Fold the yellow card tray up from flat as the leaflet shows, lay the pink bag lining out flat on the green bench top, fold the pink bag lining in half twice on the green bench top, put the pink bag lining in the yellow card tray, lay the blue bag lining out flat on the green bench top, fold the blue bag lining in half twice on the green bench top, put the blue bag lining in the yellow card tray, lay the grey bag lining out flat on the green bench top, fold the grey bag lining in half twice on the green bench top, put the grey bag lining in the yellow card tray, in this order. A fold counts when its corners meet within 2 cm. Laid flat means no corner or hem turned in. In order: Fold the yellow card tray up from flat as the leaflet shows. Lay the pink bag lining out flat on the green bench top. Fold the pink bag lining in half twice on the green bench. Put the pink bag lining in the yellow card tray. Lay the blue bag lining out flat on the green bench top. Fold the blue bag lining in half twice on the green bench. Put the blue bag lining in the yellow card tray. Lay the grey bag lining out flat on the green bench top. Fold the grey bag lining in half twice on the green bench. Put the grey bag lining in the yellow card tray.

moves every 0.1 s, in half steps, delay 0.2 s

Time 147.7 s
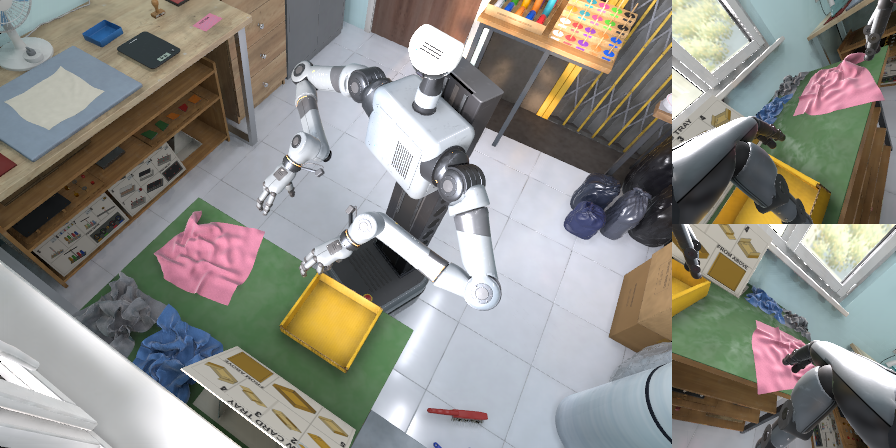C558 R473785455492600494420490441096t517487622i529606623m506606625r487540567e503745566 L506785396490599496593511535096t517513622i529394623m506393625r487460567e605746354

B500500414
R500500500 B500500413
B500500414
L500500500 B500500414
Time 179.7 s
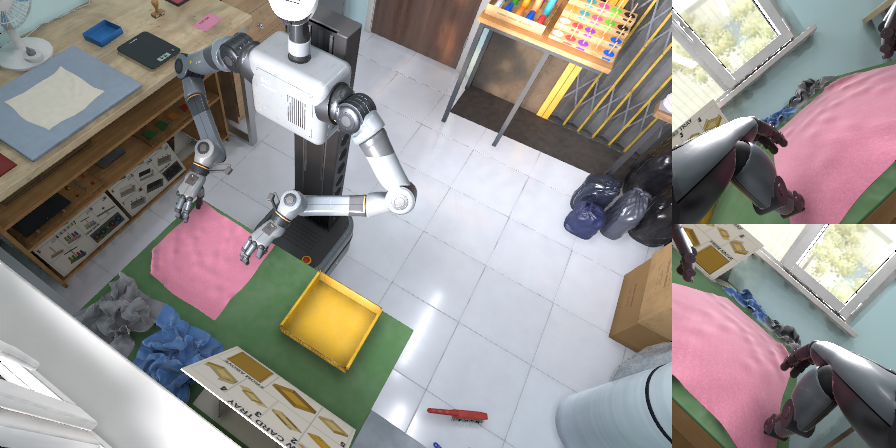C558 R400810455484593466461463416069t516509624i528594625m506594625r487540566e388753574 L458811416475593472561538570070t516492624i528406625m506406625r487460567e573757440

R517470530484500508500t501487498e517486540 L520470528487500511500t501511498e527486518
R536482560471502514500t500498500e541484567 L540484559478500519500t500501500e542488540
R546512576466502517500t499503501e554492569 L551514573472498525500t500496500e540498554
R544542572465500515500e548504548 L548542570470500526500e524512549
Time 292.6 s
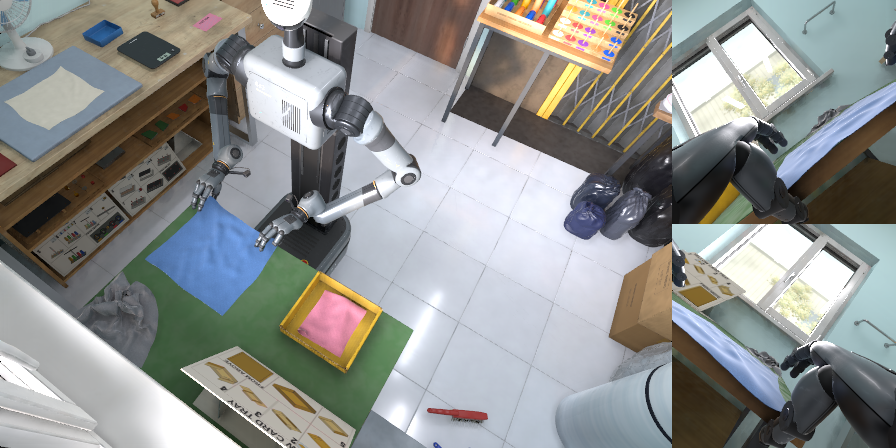C558 R407815463469567433471426439080t517499624i528595625m506595625r487541567e408760586 L466815425451567444544574551080t517502623i528406625m506406625r487460567e581765472

R500500500 Lt500498501
hold
L499500498
L498502496
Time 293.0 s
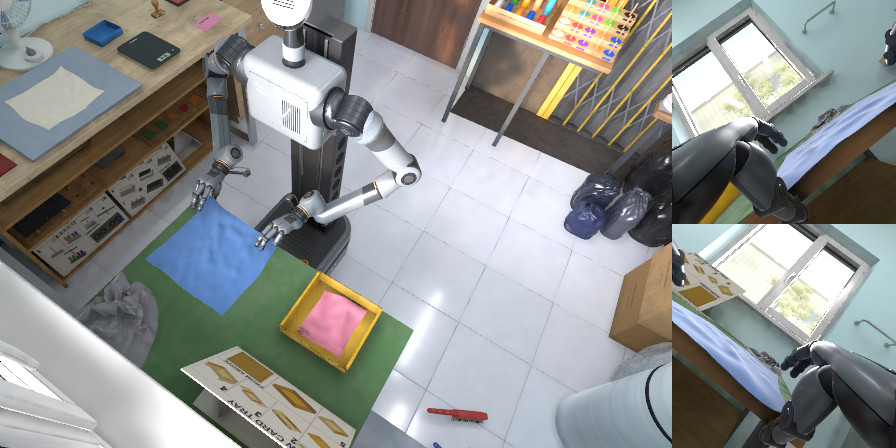C558 R407815463469567433471426439080t517499624i528595625m506595625r487541567e408760586 L466815425451567444544574551080t517502624i528406625m506406625r487460567e581765473

R499500498
Lt501498500
Lt501497500
Ri500499500m500499500 Lt500499500i500502500m500501500
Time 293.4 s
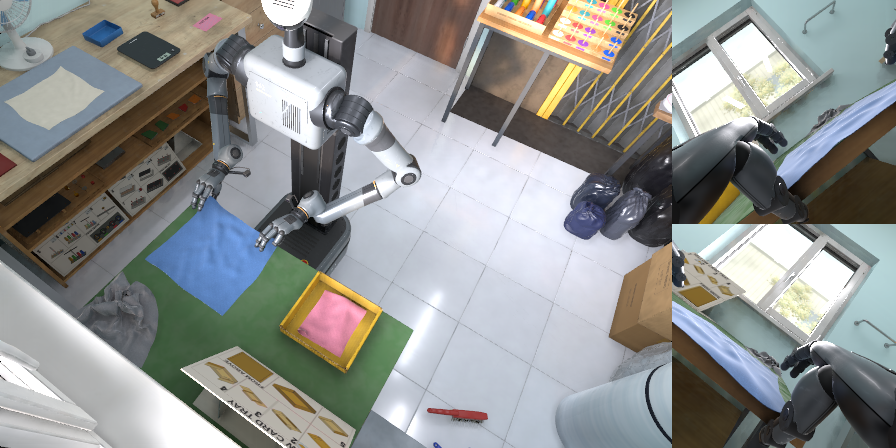C558 R407815463469567433471426439080t517499624i528595625m506595625r487541567e408760586 L466816425451567444544574551080t517502624i528406625m506406625r487460567e580765472

R502500504i499493500m500494500 L501498502t500501500i499507500m500507500
R504498509i499488500m500488500 L505498506i499512500m500512500
R506498513i499488500m500488500 L510498511i499512500m500512500
R506498513i499488500m500488500 L511498513i499512500m500512500
R504498513i499488500m500488500 L510498511i499512500m500512500
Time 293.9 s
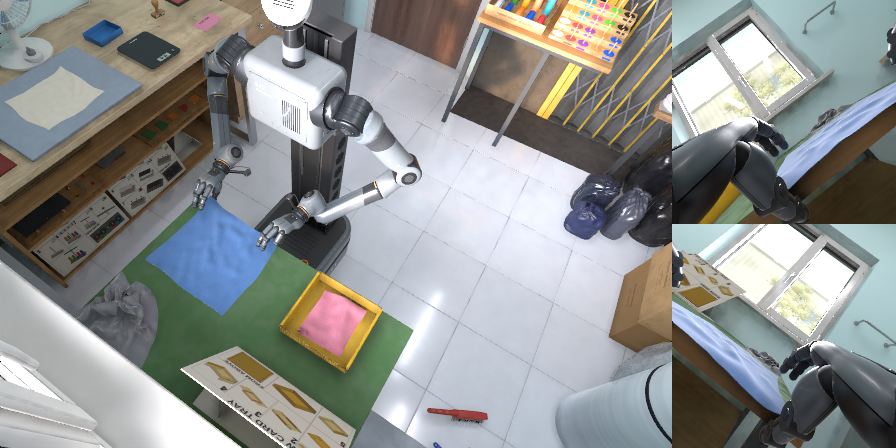C558 R408815464469567433471426439070t517499624i527584625m506585625r487541567e408759587 L467815426451567444544574551070t517503624i527417625m506416625r487460567e581764473

R504498513i499488500m500488500 L509498509i499512500m500512500
R506498513i499488500m500487500 L510498511i499512500m500512500
R506498513i499488500m500487500 L510500511i499512500m500512500
R504498509t500502500i500496500m500496499 L508500507t500498500i500503500m500503500
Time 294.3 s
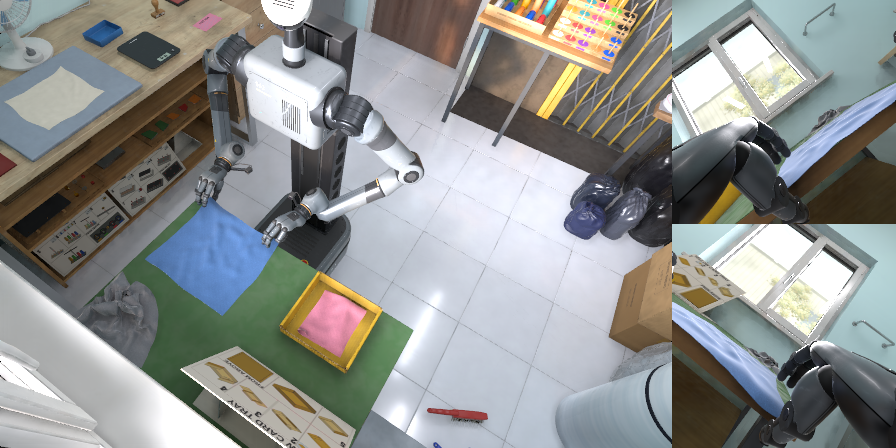C558 R409815467469567433471426439055t517499624i526570625m506571625r487541567e408757589 L469815428451567444544574551056t517503624i526431625m506430625r487460567e583762473

R502500504t500510500i500498499m500498498r500500498 Lt500490501i500501499m500501499r500500499
Rt500503500i500496500m500496500r500499500 Lt500497500i500504500m500503500r500501500
Rt500507500m500496501 Lt500494500m500505500r500500501
Rt500509500 Lt500492499i500504500r500500501
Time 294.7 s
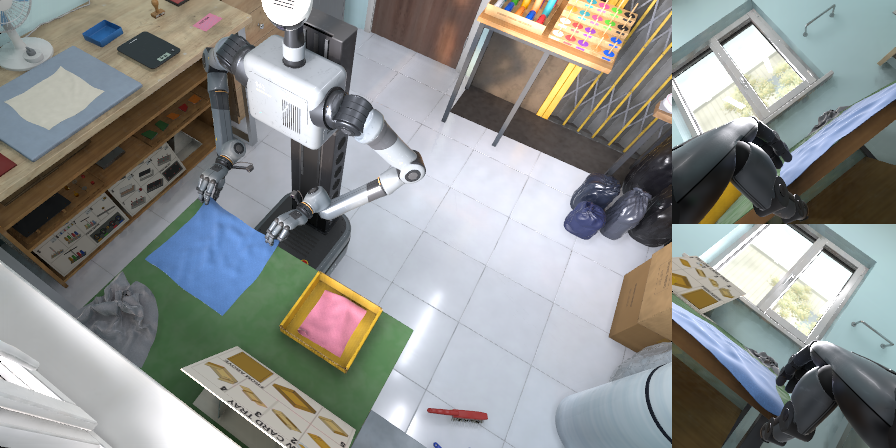C558 R409814468469567433471426439043t517505624i525564624m506564624r487541566e408756589 L470815429451567444544574551045t517497624i525436624m506435624r487460566e584762474

Rt500513500i500498500m500498500 Lt500489500i500502500m500503500
Rt500514500 Lt500488500
Rt500515500i500499500 Lt500486500
Rt500515500m500499500 Lt500485500
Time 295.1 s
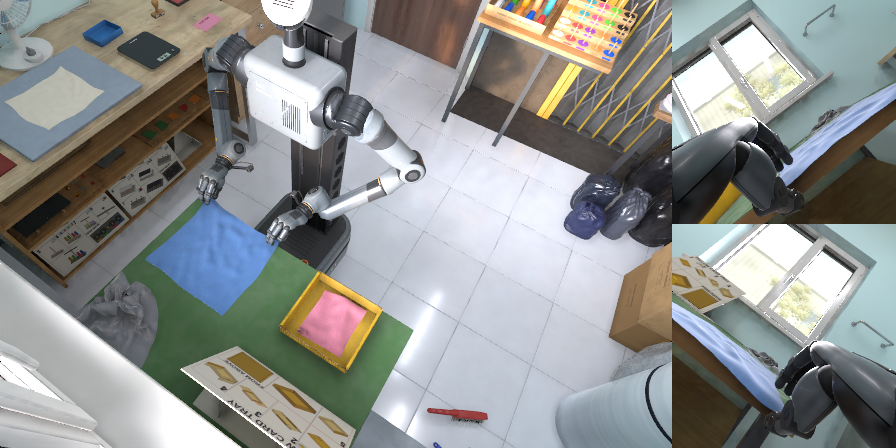C558 R409814468469567433471426439028t517516624i525560625m506560625r487540567e408756589 L470815429451567444544574551031t517488624i525440625m506440625r487460567e584762474

Rt500514500 Lt500485500
Rt501506499i500495499m500495499r500501499 Lt500487500
Rt500502500i500500499m500500499 Lt500493498i499506498m500505498r500500499
Rt500505500i500498500m500497500 Lt500498500i500504500m500503500
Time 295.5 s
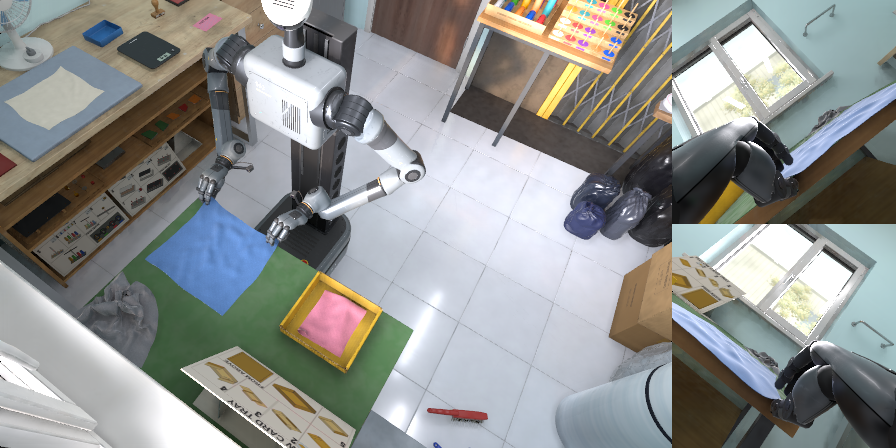C558 R409814468469567433471426439010t517532624i525558625m506559625r487540567e408756589 L470815429451567444544574551014t517471624i525440625m506440625r487460567e584762474

Rt500504500i500496500m500496500 Li500505500m500505500
Rt500506500i500497501m500496501r500500501 Lt500502501i500503501m500503501
Rt500500499i500495500m500495500 Lt500501500i500505500m500505500
Rt500499500i500495500m500495500 Li499506500m500505500
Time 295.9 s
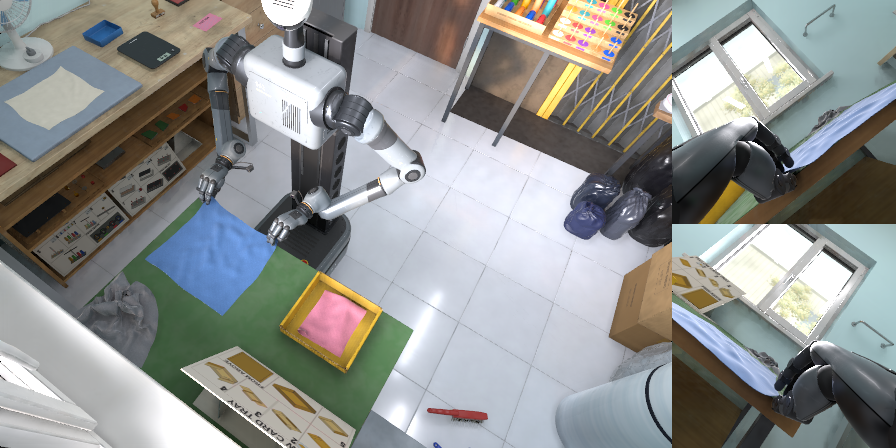C558 R409814468469567433471426439004t517534624i524555625m506554625r487541566e408756589 L470815429451567444544574551007t517469624i524446625m506445625r487460566e584762474

Ri499494500m500494500 Li499506499m500505500
R500500500t500503499i500497499m500499499 Lt500498500i500503499m500503500
Rt501510498i500496498m500497498r500500498 Lt500491498i500504498m500502498
Rt501512497i500496498r500500497 Lt501486496i500504498m500504497r500500497
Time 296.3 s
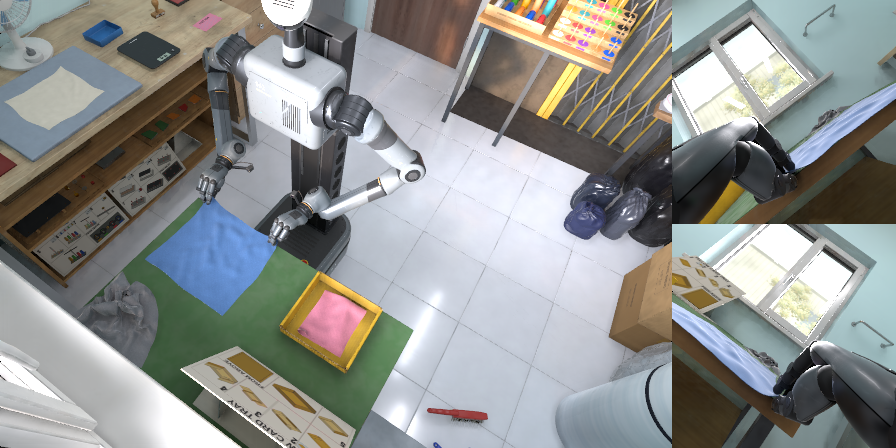C558 R409814468469567433471426439001t517532624i524550625m506550625r487541567e408756589 L470815429451567444544574551001t517469624i523453624m506451625r487460566e584762474

Rm500496499 Lt501490498i500501500m500502499
Rm500497499r500500497 Lr500500497
Lr500499498
Li500502499r500499498
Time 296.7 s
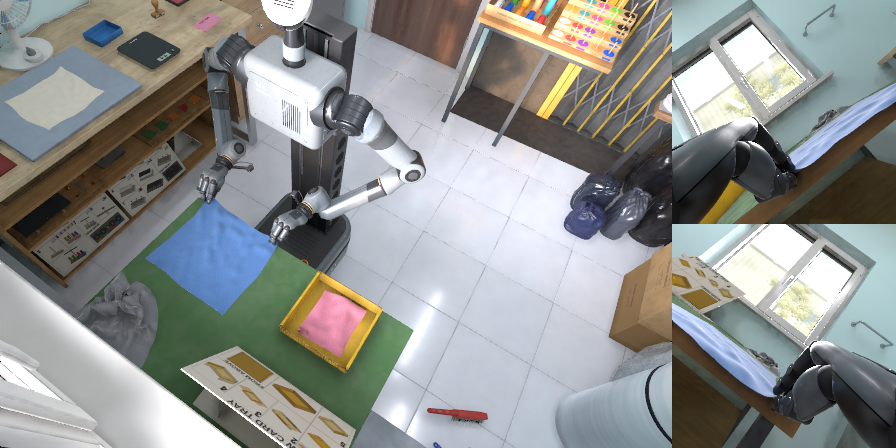C558 R409814468469567433471426439000t517533624i524549624m506548624r487541564e408756589 L470815429451567444544574551000t517467624i523453624m506452624r487460564e584761474

Lt501491498i500503499m500502499r500499498
Lr500499498
hold
Lr500500499
R499500498 L496496497
R493480490509500496500 L492476488508500494500
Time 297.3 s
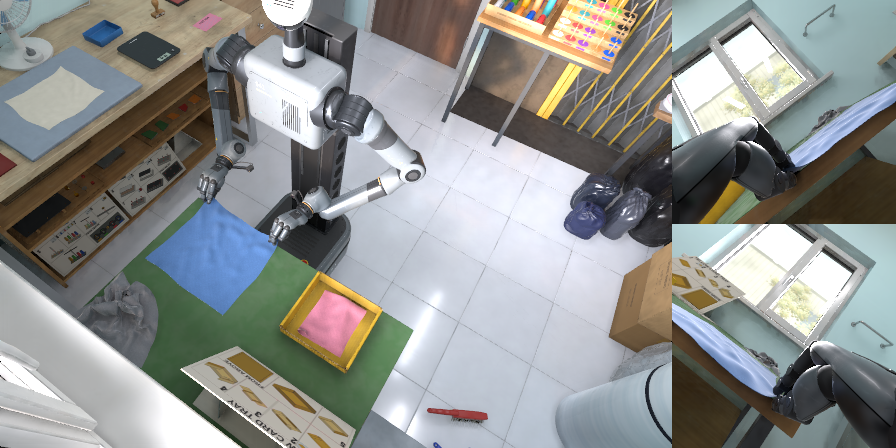C558 R409814468469567433471426439000t517533624i524549624m506548624r487541563e408756589 L470815430451567444544574551000t517467624i524452624m506452624r487458560e584761474

R485456478520500490500 L485454478516500488500m500502499r500500501e504496536
R477444467523500487500 L478444464522500485500e492508548
R472446456523500484500t501512497i500497499 L475448457524500486500t501490497i500504498e478522542
R470448452521500483500t501513497m500497499r500500499 L472448451523500489500t501489497i500505498m500502499e472528507
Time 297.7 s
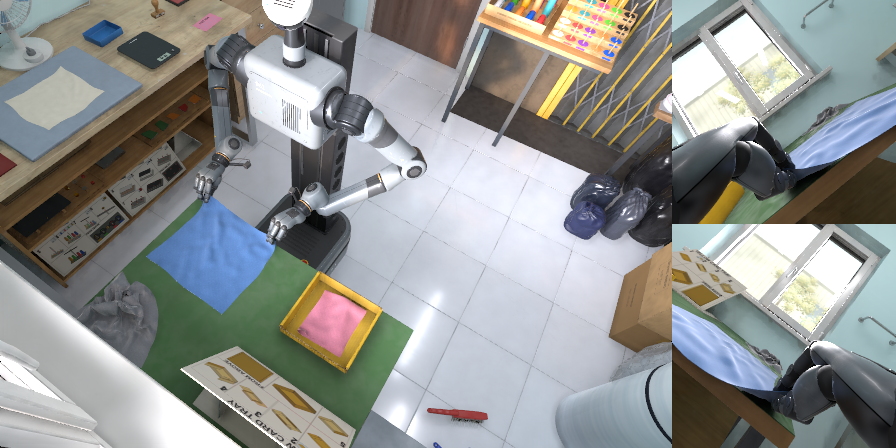C558 R407807465473576441467435431000t516533624i524548624m506548624r487541563e411756591 L468807425457576452549565558000t517466624i524452624m506453623r487458561e584762480

R469448450520498481500t501514496i500496498e445506460 L469448450525500488500t501488497
R468452449523500482500t502515496i500495498m500496498r500501498e398488441 L467452451527502487500i499507498m500503499r500500499
R466458448526500481500t502516495i499493497m500495497 L464456449528502484500t501487496
R462460445530500479500t502517495r500501498 L462458445531500482500i499508497m500504499
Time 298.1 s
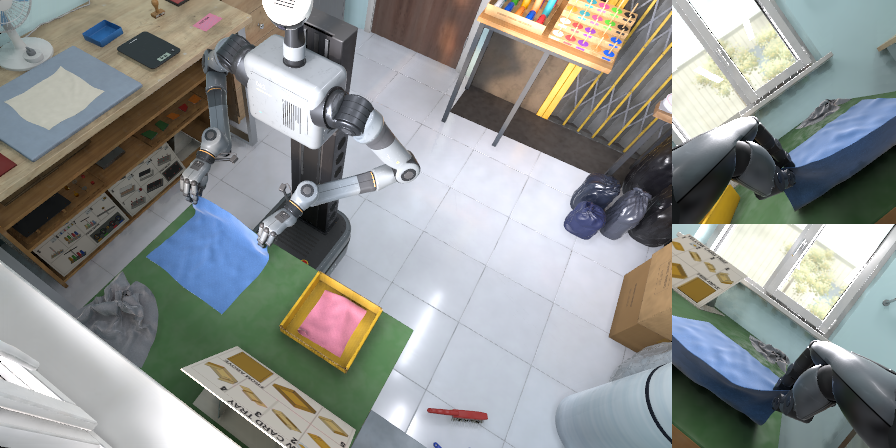C558 R400796455485587453460451423000t516534624i524549624m506548624r487541561e401757584 L461797415463587467555549568000t517464624i524451625m506454623r487458561e579766471

R464464444530502479500t502518494m500494497 L462462445531498482500t502485495i499508497m500505498r500500499
R464468444530502479500t502519494i499492497 L464468444531498482500t502483494m500505497r500500499
R462474445529504477500t503520494m500494497r500500499 L464474444532498484500t502482494i499509496m500505497r500500498
R461476443529504477500t503521493i499491496m500493496 L463478442532498484500t502482494m500506497
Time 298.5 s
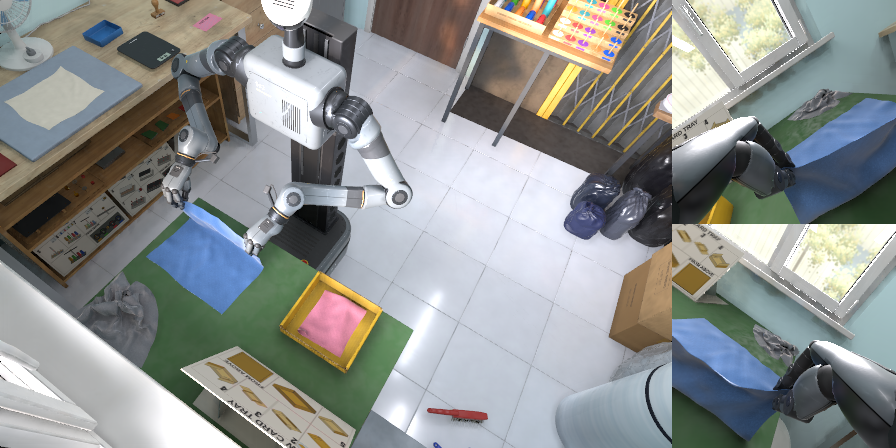C558 R393789443499596472454475415000t516534624i524549624m506547624r487542560e381752565 L454789404475596488559525577000t517464624i524452624m506455623r487458560e567767446

R461478443529504477500t503522492i499490496r500501498 L462478441532496484500t502481493i499510496m500506497r500499498
R466480448525502479500t503523491i499489495m500492495e468476416 L467480445529496486500t502481492
R479486466515502486500t503524491i499489495e481482447 L480486468518498491500t503480492i499512495m500506496
Rm500491495r500500499 L493494490507500496500
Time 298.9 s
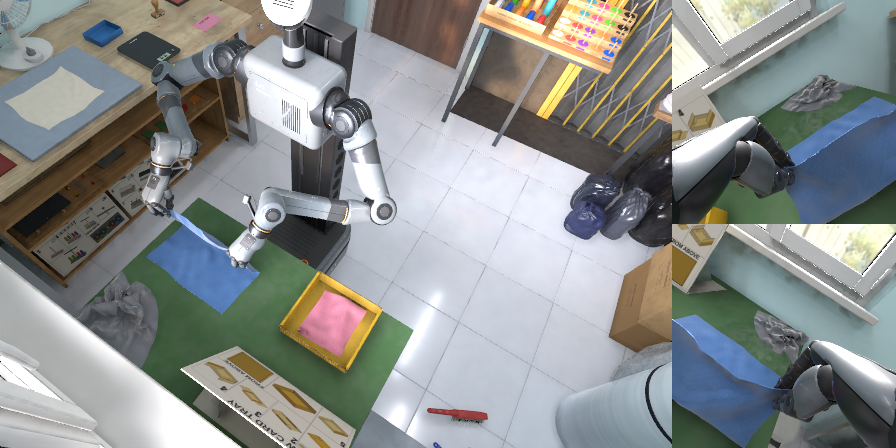C558 R385785432515599492450501413000t516535624i524550625m506547624r486543558e372747546 L446785392486599510559500581000t517463623i524451624m506455623r487458558e552764429

Lt502486496i499508497m500504498r500500499
Rr500500499 Lt501489496i499507497m500503498
Ri499487495m500491495 Lt501492498i499506498m500501500
hold
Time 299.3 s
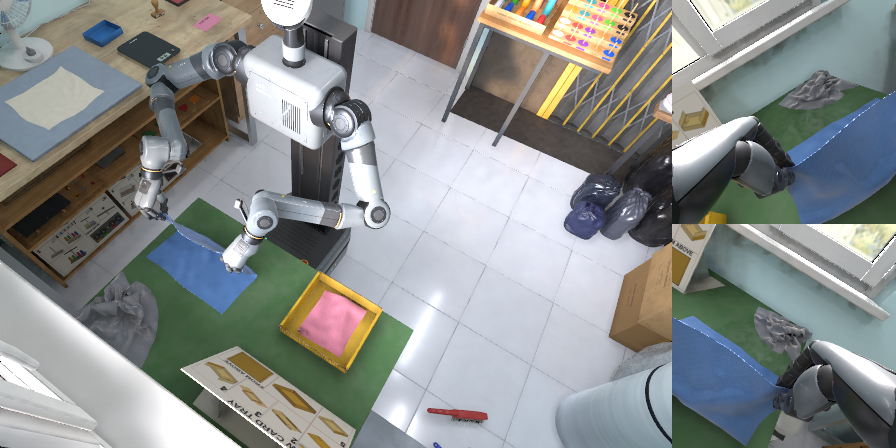C558 R384784431517598495450504414000t516537624i524551625m506547624r486543557e371746544 L445784391488598513559496581000t517462623i524451624m506455623r486457557e550763427

R499502498
R499502498 L502502499
Lt501491497
hold
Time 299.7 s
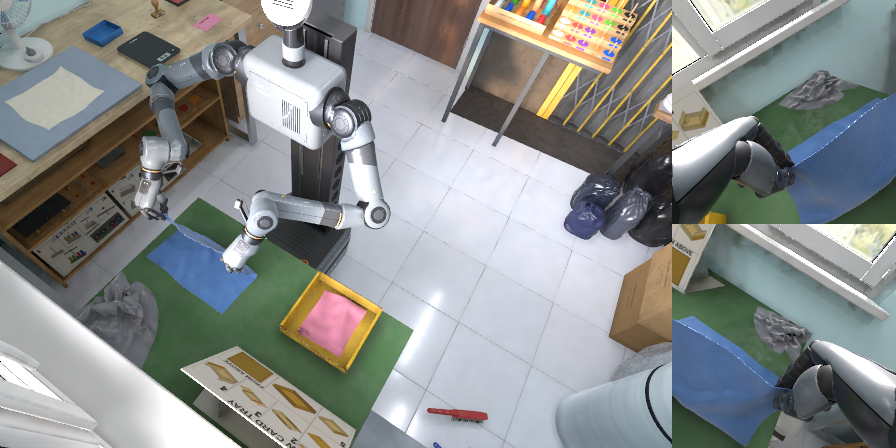C558 R384785430517598495450504414000t516536624i524550625m506547624r486543557e371746544 L445785391488598513559496581000t517463624i524451625m506455623r486457556e550763427

hold
hold
hold
hold
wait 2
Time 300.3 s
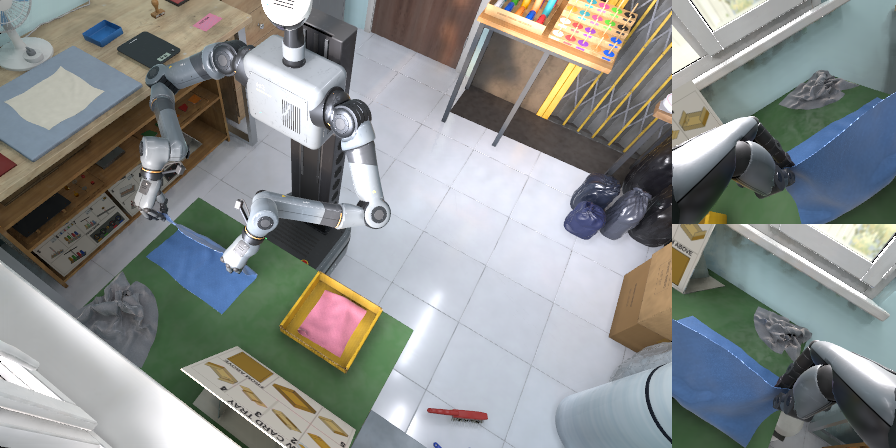C558 R384785430517598494450504414000t516536624i524550625m506547624r486543557e371746544 L445785391488598513559496581000t517463623i524451625m506455623r486457556e550763427

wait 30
R492528488511500495500 L490528471510500493500
R483556475521500488500 L482558444520500486500
R474572461526500485500 L476572432524500481500t501490497m500502499
R472574456524500486500 L474574437523500482500t501488496i499508497m500503498
R471572459521500488500 L472572447520500486500t501486495i499509496
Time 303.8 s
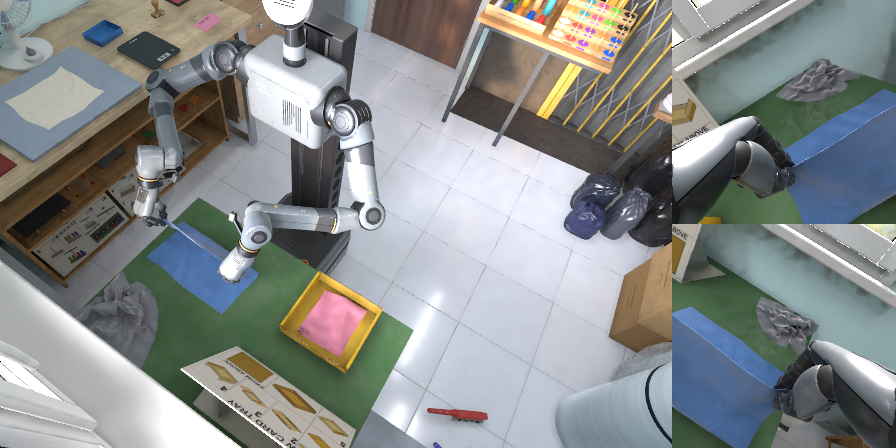C558 R382794426524597507451518415000t516536624i524550625m506547624r486543557e372748535 L443795382497597525558482579000t517463623i524451625m506455623r486457556e541762423

R473568462515500490500 L474566455515500490500t502484494i499510496m500505497
R477556467509500496500 L479556466508500494500t502483494i499511496
R481544476 L485544474t502481493i499512495m500507496
R490524489 L493524486i499512495
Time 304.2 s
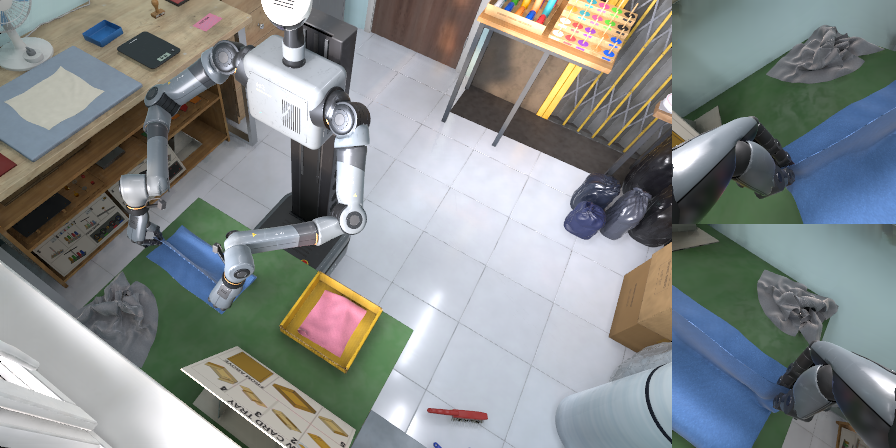C558 R376809418531593519453532418000t516536624i524550625m506547624r486543557e375750520 L437809373505593537556467576000t517462623i524451625m506455623r486457556e528760419

Lm500506496
R499498503500500500500
Lt501487496i499508497m500503498
Lt501492498i500506498m500501500
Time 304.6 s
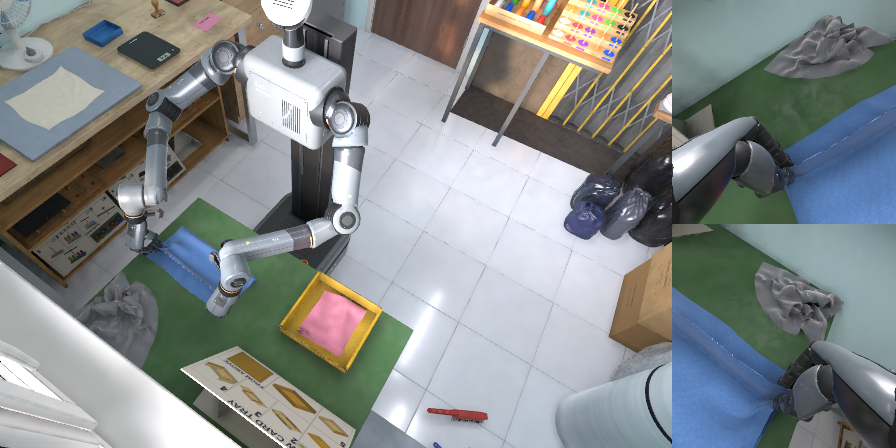C558 R375812416531593519453533418000t516536624i524551625m506547624r486543557e376751518 L436812371505593536556467576000t517462623i524452624m506456623r486457556e526760419

Rt503522492i499488495m500492495 Lt501491497m500501499
R496496497495500504500t502515495i500494498m500498498r500499502 L502496499495500504500t501496498i500501499m500496500r500500502
R494492492488500508500t501501498i501509501m500511500r500499505 L499492498490500507500t500505500i501490501m500485502r500502506
R485488478483500511500t501491500i501516501m500517501r500497507 L494488487486500511500t500511500i501485500m500479502r500501507
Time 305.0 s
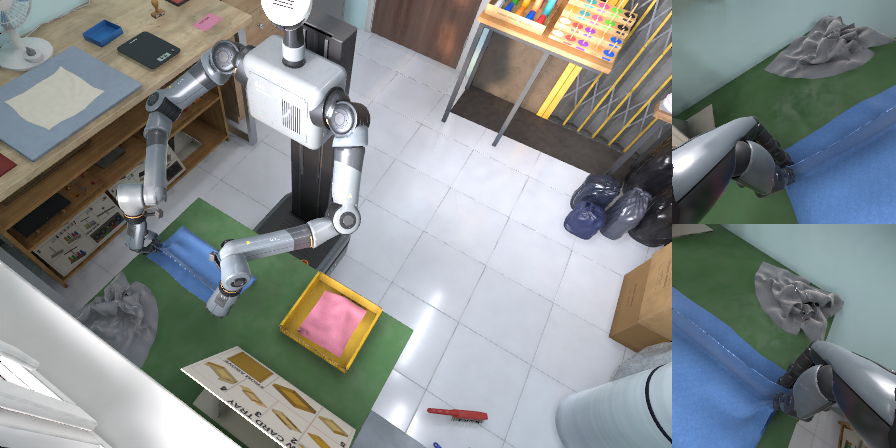C558 R375812416530594518453531418000t516537624i524551625m506548624r486543557e376751519 L436812371504594535556469577000t517462623i524450625m506455623r486457557e527760419

R478482468477500513500t501488500i502517499m500519500r500498507 L489482481480500514500t500511500i502483500m500480501
R487460477477500516500t500488501r500499505 L492460488474500515500i501486500r500501505
R500442500477500520500t500495500i501506498m500505500r500500504 L502440504470502512500i501494500m500496500e545502505
R512442530480504523500 L522442527471508510500r500501503
